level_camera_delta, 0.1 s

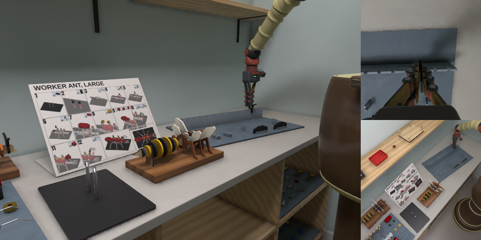R 390 239 1448, 0 100 0, 85 0 53, 5. Base. Camera 338, 0 23 97, 100 0 0

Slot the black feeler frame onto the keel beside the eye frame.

R500497500500500500495 B500500500
